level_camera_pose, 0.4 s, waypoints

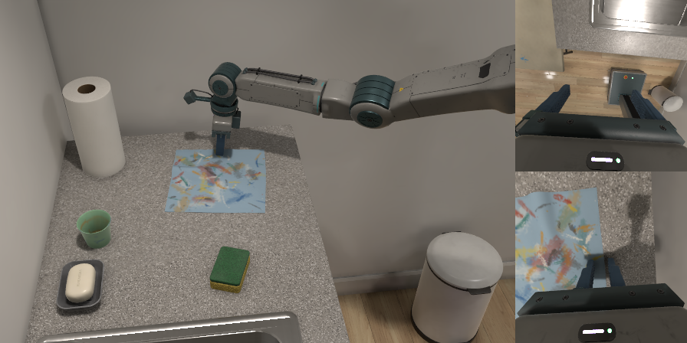R -105 973 1217, -12 99 0, 2 0 100, 24. L 264 689 252, 0 100 0, -12 0 99, 110. Camera 987, 0 66 75, 100 1 0
R474743554488599500502500600024 L566672313500600500488500599110

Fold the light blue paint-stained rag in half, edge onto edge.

R474744554488599500501500600000
